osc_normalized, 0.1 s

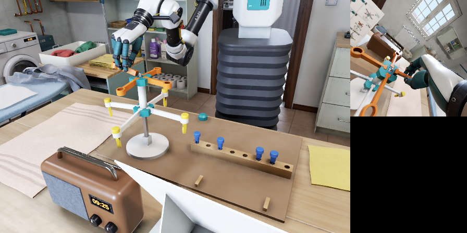R 551 -399 298, 20 -20 -96, 93 -28 26, 3, tips 14 39 124, 23 56 126, 6 57 125, -10 43 56, -22 41 51. Base. Camera 1273 -62 553, -84 -22 -49, -23 97 -4

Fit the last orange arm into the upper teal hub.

[-0.005, -0.005, -0.014, 0.067, -0.016, -0.001, 1.00, 0.000, 0.000, 0.000, 0.000, 0.000, 0.000, 0.000, 0.000, 0.000, 0.000, 0.000, 0.000, 0.000, 0.000, 0.000, 0.000, 0.000, 0.000]
